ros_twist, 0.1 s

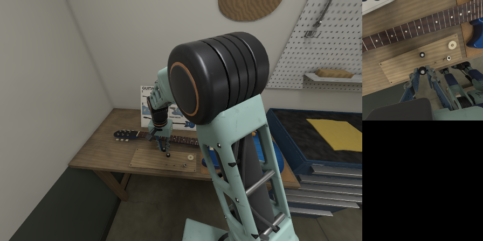R 368 349 131, 0 0 -100, 7 -100 0, 22. Base. Head 15 42. Camera 1 157 687, 72 19 -67, 26 -97 0

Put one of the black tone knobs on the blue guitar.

twist: {linear: {x: 0.082, y: -0.149, z: 0.012}, angular: {x: -0.02, y: 0.00, z: -0.12}}
gripper: {position: 0.014}
cmd_vel: {linear: {x: 0.000, y: 0.000}, angular: {z: 0.00}}
head: {pan: 0.00, tilt: 0.00}
